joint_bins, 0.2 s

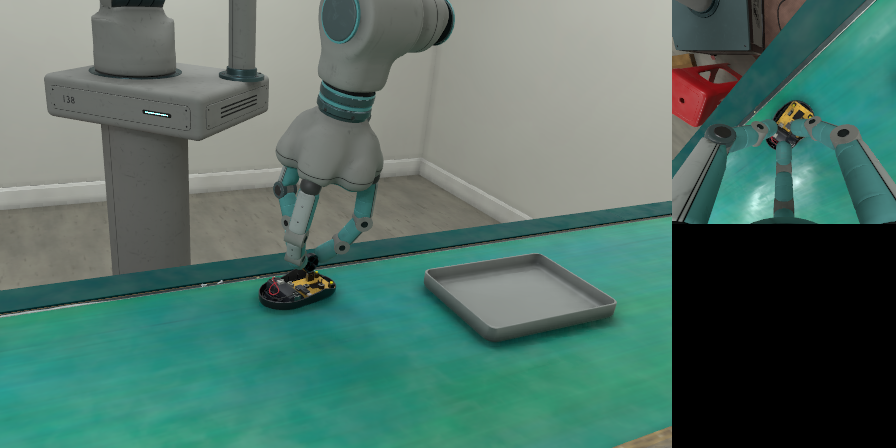R joints -60 50 12 56 -3 73 0, 415 515 61, -7 -20 -98, 47 86 -21, 22, tips 0 -21 179, 18 10 179, -18 10 179. Camera 1062 753 388, -88 -28 -39, -33 94 8

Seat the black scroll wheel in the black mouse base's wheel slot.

128 122 131 134 134 120 133 9 128 128 128 128 128 128 128 128 128
